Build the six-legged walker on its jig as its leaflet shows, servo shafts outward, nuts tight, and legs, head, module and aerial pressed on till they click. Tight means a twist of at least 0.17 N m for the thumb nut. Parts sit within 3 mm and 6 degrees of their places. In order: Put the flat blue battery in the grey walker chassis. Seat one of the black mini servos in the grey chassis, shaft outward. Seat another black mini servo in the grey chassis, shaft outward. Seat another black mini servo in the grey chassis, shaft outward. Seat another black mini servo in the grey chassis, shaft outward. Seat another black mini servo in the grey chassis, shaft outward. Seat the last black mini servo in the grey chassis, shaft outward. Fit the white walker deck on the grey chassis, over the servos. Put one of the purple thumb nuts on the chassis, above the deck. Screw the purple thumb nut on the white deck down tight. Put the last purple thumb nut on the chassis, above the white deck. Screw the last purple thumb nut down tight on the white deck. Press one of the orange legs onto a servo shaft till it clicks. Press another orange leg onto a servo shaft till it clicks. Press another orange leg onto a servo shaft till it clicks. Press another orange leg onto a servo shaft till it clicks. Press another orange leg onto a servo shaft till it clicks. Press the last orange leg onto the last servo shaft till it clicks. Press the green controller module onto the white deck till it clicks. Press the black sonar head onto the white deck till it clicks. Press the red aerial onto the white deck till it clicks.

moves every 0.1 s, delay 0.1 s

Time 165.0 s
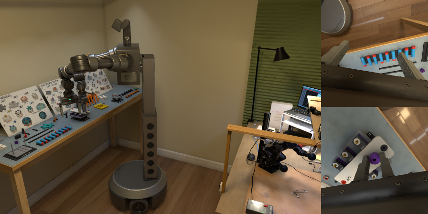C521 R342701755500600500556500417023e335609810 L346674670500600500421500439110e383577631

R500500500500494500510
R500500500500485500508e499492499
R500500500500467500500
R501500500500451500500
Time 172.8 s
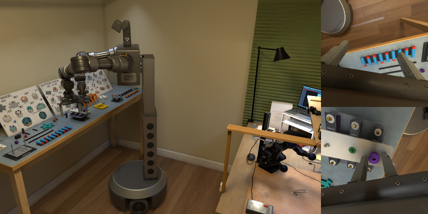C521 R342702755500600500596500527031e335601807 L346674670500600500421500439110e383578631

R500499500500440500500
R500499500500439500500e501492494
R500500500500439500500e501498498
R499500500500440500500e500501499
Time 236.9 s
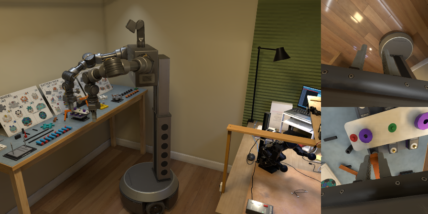C521 R316701754500600500591500458017e351603796 L393675645500600500491500600034e436578612

hold
hold
R501501501
hold
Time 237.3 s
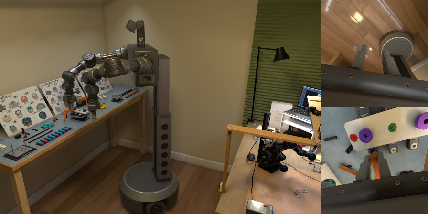C521 R315701754500600500591500458017e351603796 L393675645500600500491500600034e436578612

R501502500
R500504500
R500505501
R500506501501500500500
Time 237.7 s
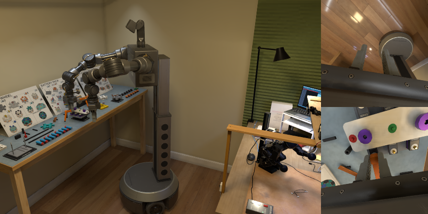C521 R316702754500600500591500458017e351604796 L393675645500600500491500600034e436578612

R500505500
R501506500
R500505500
R500507500
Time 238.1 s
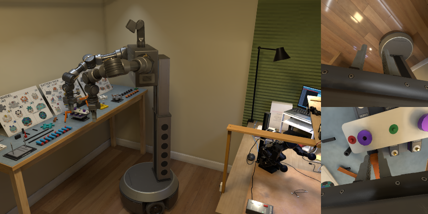C521 R316704754499600501591501458017e352606794 L393675645500600500491500600034e436578612

R500510500
R500511500
R501509501
R501507502
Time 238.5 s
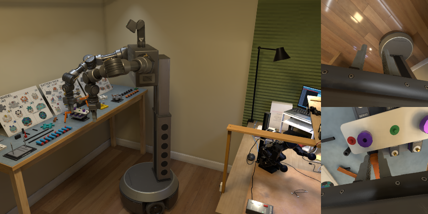C521 R315705754499600501591501458017e353607793 L393675645500600500491500600034e436578612

R501505502
R501502502
R501500501e499495501
R501499501
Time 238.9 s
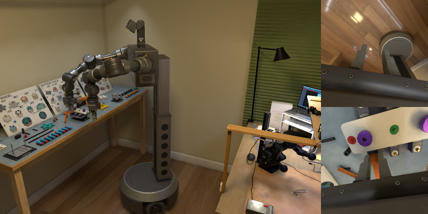C521 R315705754499600501591501458017e352606794 L393675645500600500491500600034e436578612

R501499500
hold
hold
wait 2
R501499500500500499512
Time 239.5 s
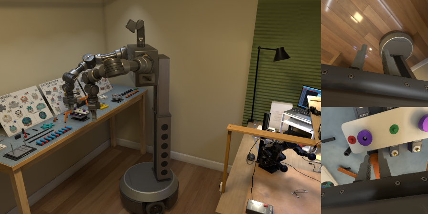C521 R316704754499600501591501458017e352605794 L393675645500600500491500600034e436578612

hold
hold
hold
hold
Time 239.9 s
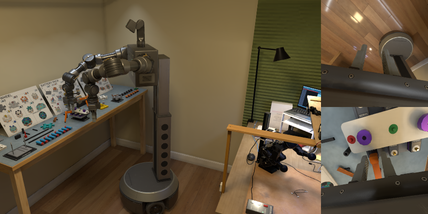C521 R316704754500600500591500458029e352605794 L393675645500600500491500600034e436578612

hold
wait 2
R500492500
R500482501500499500500
R499466507500496500500
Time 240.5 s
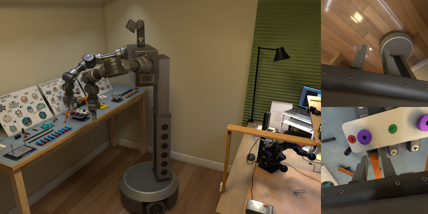C521 R316701754500600501591500459029e351602795 L393675645500600500491500600034e436578612

R499457516500492500500
R498463535500483500500
R498478552500474500500
R497492564500466500500e494477557
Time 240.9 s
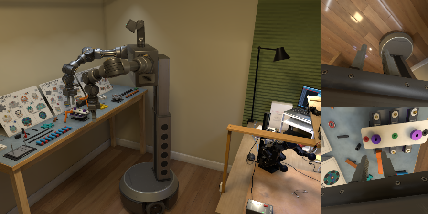C521 R315688763499600501597501475029e348592804 L393675645500600500491500600034e436578612

R496500566500462499500e498484553
R497505565500459499500e501494553
R498506564500457499500e504504554
R497503564500457500500e506498554
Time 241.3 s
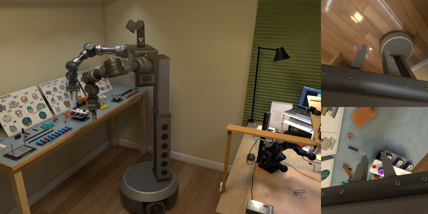C521 R313688793500600500593500536029e347586833 L393674645500600500491500600034e436578612

R497505564500458500500e509503549
R496503565500460500500e511504550
R498507565500464500500e514509547
R497507561500471500500e514508541
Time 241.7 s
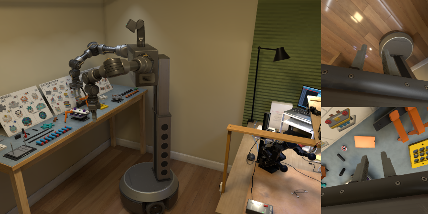C521 R312690819500600500560500580029e352588853 L393674645500600500491500600034e436578612

R498511556501478500500e513510532
R498513537501487500500
R498514518
R500510505
